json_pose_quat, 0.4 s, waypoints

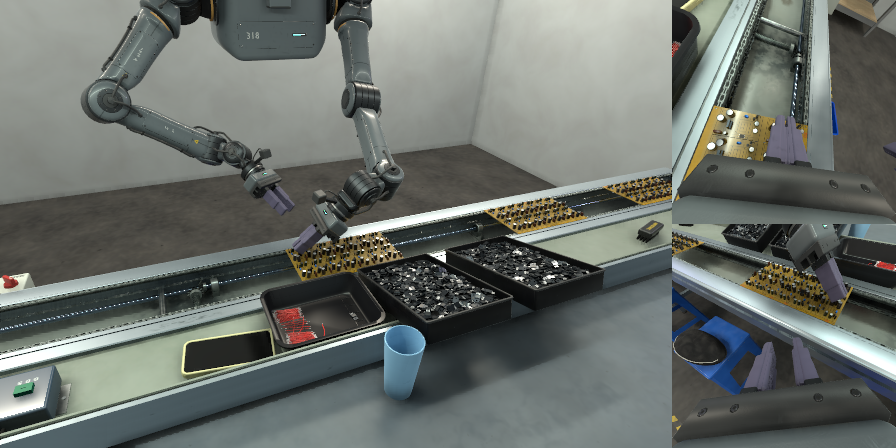R 340 -68 53, 70 46 -55, 62 -77 13, 26. L 518 -84 36, -11 -72 -69, -99 0 15, 2. Base. Camera 1331 -337 595, -80 34 -50, 38 92 2
{"right": {"position": [0.340, -0.068, 0.053], "rotation": [0.100, -0.820, -0.320, -0.464], "gripper": 0.026}, "left": {"position": [0.518, -0.084, 0.036], "rotation": [0.325, 0.670, -0.629, 0.225], "gripper": 0.002}, "base": [0.000, 0.000, 0.000]}

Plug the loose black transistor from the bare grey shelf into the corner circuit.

{"left": {"position": [0.520, -0.084, 0.034], "gripper": 0.003}}
